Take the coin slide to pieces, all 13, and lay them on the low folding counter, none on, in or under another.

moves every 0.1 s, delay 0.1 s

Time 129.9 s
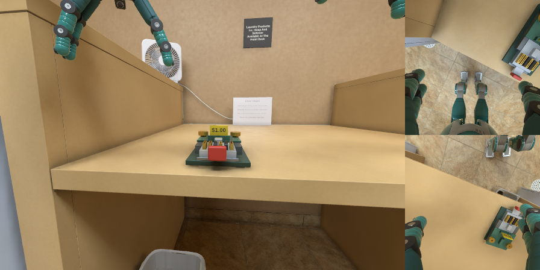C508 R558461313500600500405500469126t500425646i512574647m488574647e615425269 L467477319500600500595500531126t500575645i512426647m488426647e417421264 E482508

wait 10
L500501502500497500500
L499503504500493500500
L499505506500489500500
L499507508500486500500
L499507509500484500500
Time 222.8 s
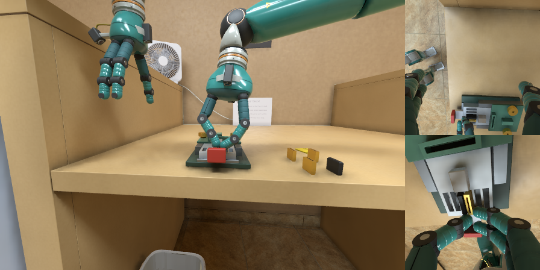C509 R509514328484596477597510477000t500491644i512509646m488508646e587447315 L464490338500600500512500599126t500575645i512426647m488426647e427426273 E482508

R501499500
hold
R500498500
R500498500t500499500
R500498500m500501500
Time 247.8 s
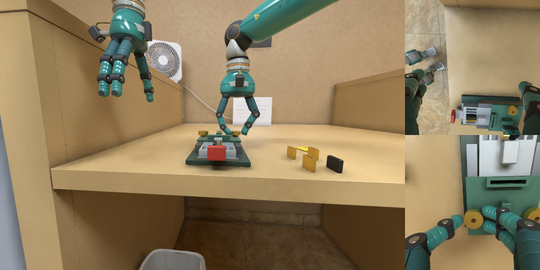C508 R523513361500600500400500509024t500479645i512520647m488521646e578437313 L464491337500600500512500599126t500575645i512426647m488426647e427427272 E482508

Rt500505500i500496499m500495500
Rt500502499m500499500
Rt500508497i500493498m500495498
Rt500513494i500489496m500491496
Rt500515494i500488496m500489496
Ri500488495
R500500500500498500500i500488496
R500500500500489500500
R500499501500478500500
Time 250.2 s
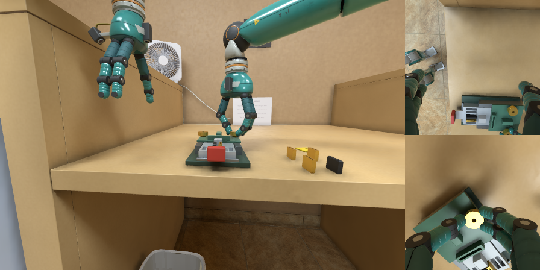C508 R522513361500600500583500444017t500483645i512517647m488517646e580446315 L464492337500600500512500599126t500575645i512426647m488426647e427427272 E482508

R499499499500447500500e501502500
R499499499500447500500
R499499498500448501500
R500499498500448501500
R500499499500448500500e502502500
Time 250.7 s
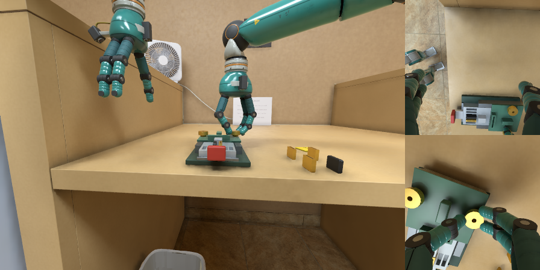C508 R522513360500600500593500537017t500483645i512517647m488517646e581448316 L464491337500600500512500599126t500575645i512426647m488426647e427427272 E482508

R500499499500447500500
R500499499500448500500
R501499499500448500500
R501499499500448500500e501502500
R501499500500448500500
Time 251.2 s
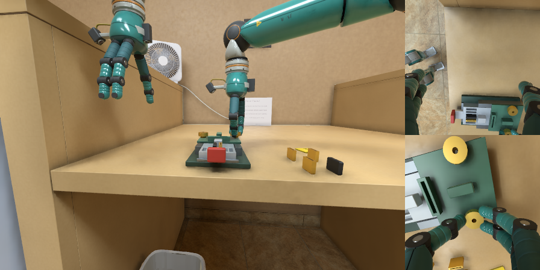C509 R522512361500600500521500598017t500483645i512517647m488517646e583449317 L464490338500600500512500599126t500575645i512426647m488426647e427426273 E482508

R501499500500449500500
R501499500500458500500
R500499500500470500500
R500499500499484500500
hold
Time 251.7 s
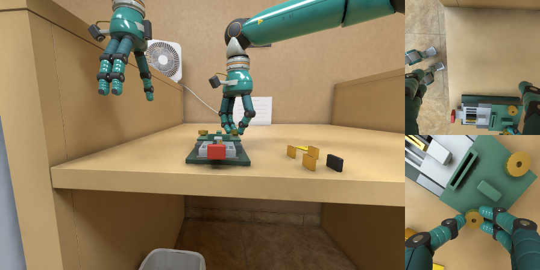C508 R523512360500600500444500583017t500483645i512517647m488517646e584451316 L464490337500600500512500599126t500575645i512426647m488426647e427427272 E482508

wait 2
Rt500507498i500493498m500494498
Rt500499500i500499500m500499500
R500499500t500499500i500502500m500502500
Rt500498500i500503500m500503500
Rt500497500i500504500m500504500
hold
Ri500503500
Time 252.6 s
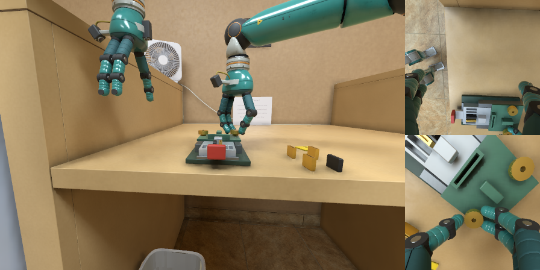C508 R523512360500600500440500580025t500478646i512521647m488521647e583451316 L464491337500600500512500599126t500575645i512426647m488426647e427427272 E482508

Rt500499500
Rt500499500
Rt500499500
R500500500500506500500e499495499
R500499500500516500500
R499498500501529500500
R500499500500542500500
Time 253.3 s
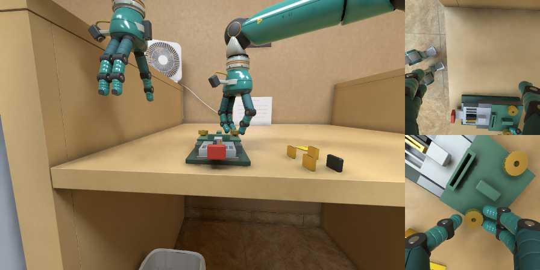C508 R523512360500600500454500589028t500477646i512523647m488522647e583450316 L464491337500600500512500599126t500575645i512426647m488426647e427427272 E482508

R499499500500549500500
R499500500500552500500
R499500500500552500500e497494500
R499500500500552500500
R499499500500552500500
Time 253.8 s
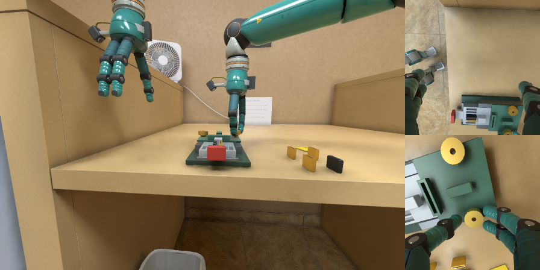C508 R522512360500600500543500590028t500477646i512523647m488522647e583449316 L464491337500600500512500599126t500575645i512426647m488426647e427427272 E482508

R500502500499552500500
R499500501500552500500e497494499
R499500501500553500500
R500499501500553500500
R500499501500552500500
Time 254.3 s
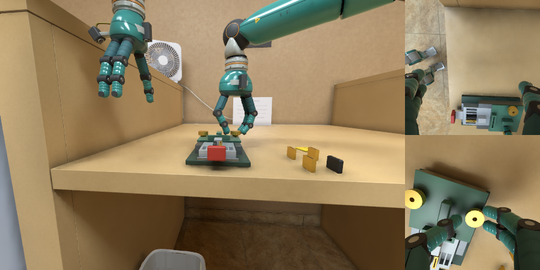C508 R522512360500600500599500515028t500477646i512523647m488522647e581447316 L464491337500600500512500599126t500575645i512426647m488426647e427427272 E482508

R500500501500552500500
R501500501500552500500e497493499
R501500501500552500500
R500500501500552500500
R501501500500552499500
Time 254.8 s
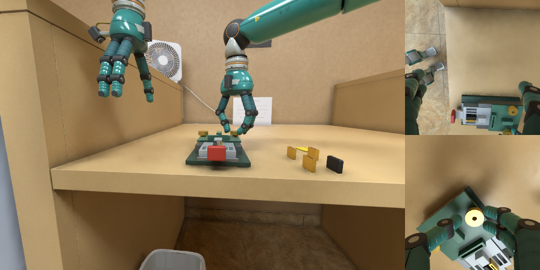C508 R522512361499600500568500427028t500477646i512523647m488522647e581444315 L464491337500600500512500599126t500575645i512426647m488426647e427427272 E482508

R501500500500552500500
R501499500500552500500e498493498
R501500500500552500500
R500500500500552500500 L500500500
R501500500500552500500
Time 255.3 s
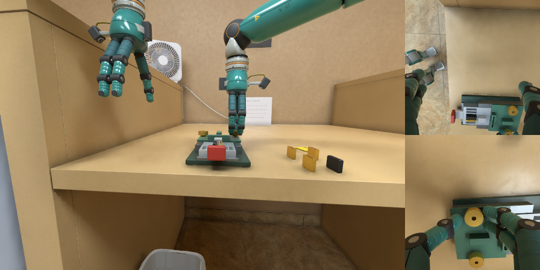C508 R522512361500600500478500402028t500477646i512523647m488522647e580442314 L464491337500600500512500599126t500575645i512426647m488426647e427427272 E482508

R501500500500552500500e498493498
R501500499500552500500
R501501499500552500500
R501502499500552500500
R500501499500546500500e497493498
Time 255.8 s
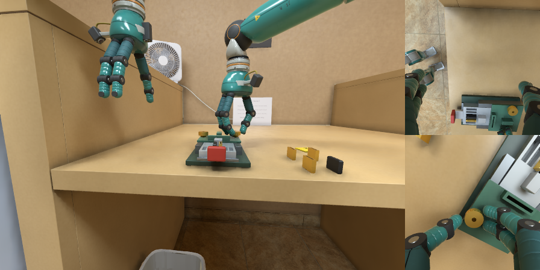C508 R523513361500600500407500463028t500477646i512523647m488522647e579439314 L464491337500600500512500599126t500575645i512426647m488426647e427427272 E482508

R500501499500536500500
R500501500500523500500
R500501500500510500500
hold
hold
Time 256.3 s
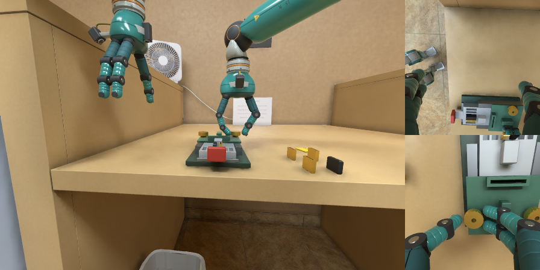C508 R523513361500600500400500509028t500477646i512523647m488522647e578437313 L464492337500600500512500599126t500575645i512426647m488426647e427427272 E482508

Rt500505500i500494499m500495500
hold
Rt500505500i500494500m500495500
Rt500501500i500499500m500499500
Rt500506497i500496498m500495498
Rt500512495i500492496m500491496
Rt500515494i500489496m500488496
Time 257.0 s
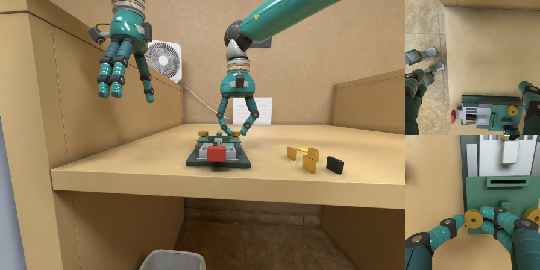C508 R523513361500600500400500509020t500481646i512518647m488518647e578437313 L464492337500600500512500599126t500575645i512426647m488426647e427427272 E482508

Rm500489496
hold
hold
R500499500500490500500
R500499500500477500500
R499499501500463500500
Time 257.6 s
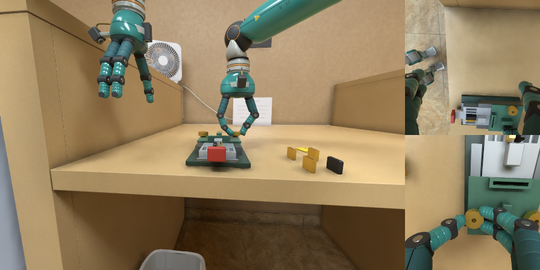C508 R523513361500600500400500498017t500483645i512517646m488517646e578438313 L464492337500600500512500599126t500575645i512426647m488426647e427427272 E482508

R499499501500453500500
R499499501500449500500
R499499501500448500500e501503501
R499499501500448500500
R499499501500448500500
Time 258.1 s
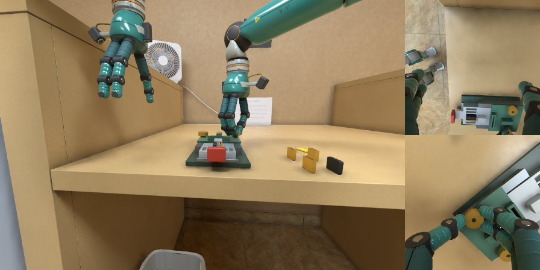C508 R523513361500600500438500422017t500483645i512517646m488517646e579441314 L464491337500600500512500599126t500575645i512426647m488426647e427427272 E482508

R499499500500448500500
R499499500500448500500
R499499500500448500500e500503501
R499499500500448500500
R499499500500448500500
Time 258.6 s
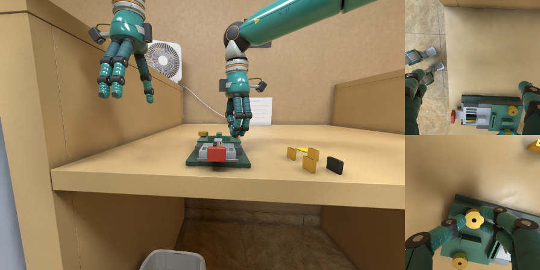C508 R522513361500600500530500404017t500483645i512517646m488517646e580444315 L464492337500600500512500599126t500575645i512426647m488426647e427427272 E482508

R499499499500448500500
R499499499500448500500e502503500
R499499499500447500500
R499499499500447500500
R499499499500448500500
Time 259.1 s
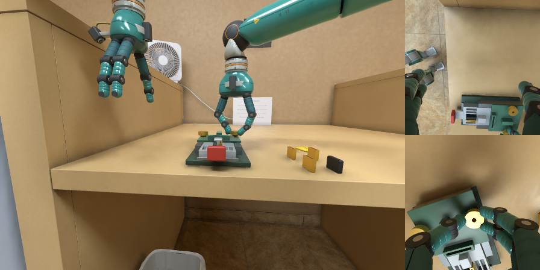C508 R522513361500600500596500471017t500483645i512517646m488517646e581446315 L464491337500600500512500599126t500575645i512426647m488426647e427427272 E482508

R500499499500448500500e501501500
R500499499500448501500
R500499499500448500500
R500499499500448500500
R500499499500447500500
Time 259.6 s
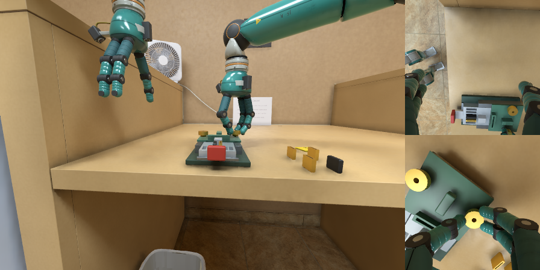C508 R522513360500600500578500562017t500483645i512517646m488517646e582448316 L464491337500600500512500599126t500575645i512426647m488426647e427427272 E482508

R500499500500447500500e501501500
R500499500500447500500t500512496m500490497
R500498500500448500500t500509497i500492498m500492498
R501499500500448500500t500511496i500491497m500491497
R501499500500449500500t500513494i500490496m500489496
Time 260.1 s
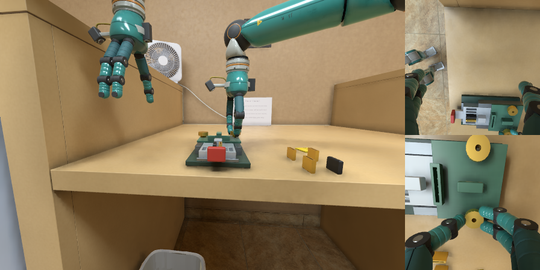C508 R523513360500600500492500600018t500482645i512517646m488517646e583450316 L464492337500600500512500599126t500575645i512426647m488426647e427427272 E482508

R500499500500459500500t500514494e500500500
R500499500500470500500i500489496
R500499500500483500500
hold
hold
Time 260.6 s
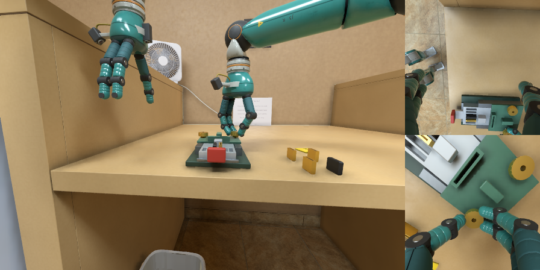C509 R523512361500600500439500580017t500483645i512517646m488517646e583450317 L464490338500600500512500599126t500575645i512426647m488426647e427426273 E482508

Rt500510496i500492497m500492497
Rt500503499i500497499m500497499
Rt500499500i500501500m500501500
Rt500498500i500502500m500502500
Rt500497500i500503500m500503500
Ri500503500m500503500
hold
Rt500498500i500502500
R500500500500502500500m500501500
R500500500500511500500i500501500
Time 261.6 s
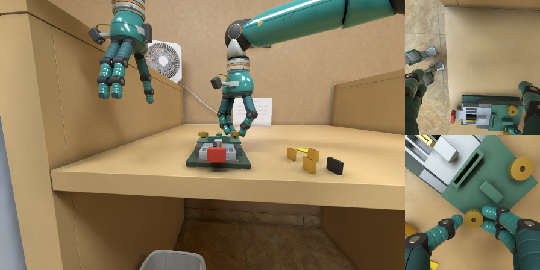C509 R523511361500600500440500580026t500478645i512521646m488522647e583450317 L464490338500600500512500599126t500575645i512426647m488426647e427426273 E482508

R500499500500522500500
R499499499500536500500
R499499499500547500500
R499499500500551500500e497493499
R499500500500551500500
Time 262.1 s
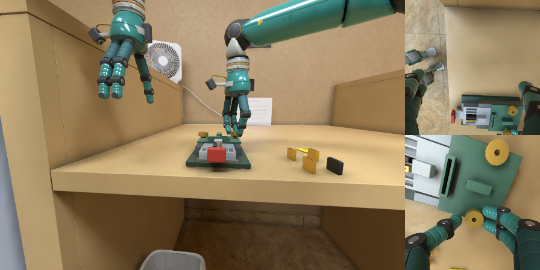C509 R522511361500600500486500599028t500477645i512522646m488522647e583450317 L464490338500600500512500599126t500575645i512426647m488426647e427426273 E482508

R499500501500552500500
R499499501500552500500
R499500501500552500500
R500500501500553500500e498494499
R500500501500552500500
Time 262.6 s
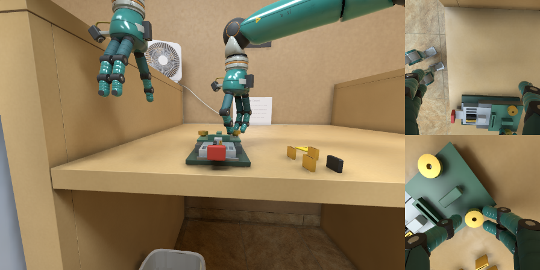C508 R522512360500600500574500567028t500477645i512522646m488522647e582448316 L464491337500600500512500599126t500575645i512426647m488426647e427427272 E482508

R500499501500552500500
R500501501500553500500
R500500501500552500500e498495499
R500500501500552500500
R500499501500552500500
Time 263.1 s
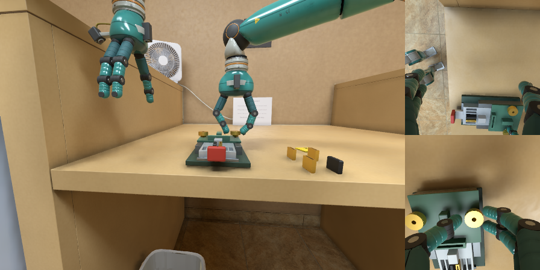C508 R522512361500600500597500476028t500477645i512522646m488522647e581446315 L464492337500600500512500599126t500575645i512426647m488426647e427427272 E482508

R501500500500552500500
R501500500500552500500e498493498
R501500501500552500500
R501500500500552500500
R501500500500552500500
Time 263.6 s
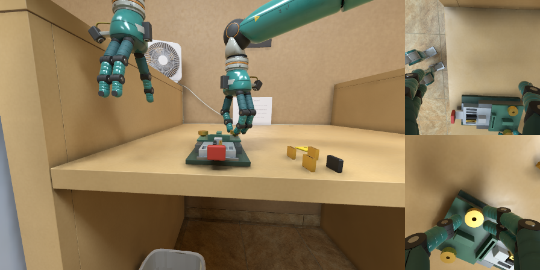C508 R522512361500600500536500407028t500477645i512522646m488522647e580443315 L464491337500600500512500599126t500575645i512426647m488426647e427427273 E482508

R501500500500552500500
R501500500500552500500e497492498
R501500499500553500500
R500500499500552500500
R500501499500552500500
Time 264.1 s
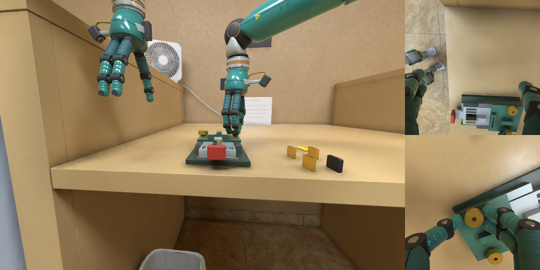C508 R523511361500600500443500418028t500477645i512522646m488522647e580440314 L464491337500600500512500599126t500575645i512426647m488426647e427427272 E482508

R501501500500552500500
R501501499500550500500e497493498
R500501499500541500500
R499501499500530500500
R500501500500517500500
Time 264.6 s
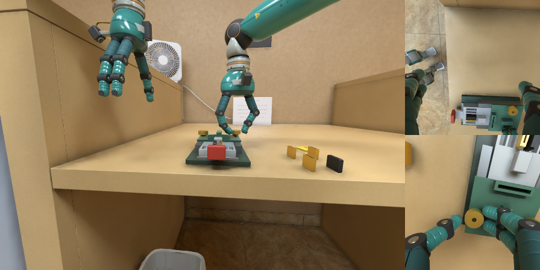C508 R523512361500600500400500494028t500477645i512522646m488522647e578437313 L464491337500600500512500599126t500575645i512426647m488426647e427427272 E482508

hold
hold
R500500500t500504500i500496500m500496500
Rt500505500m500495500
Rt500505500i500495500m500495500
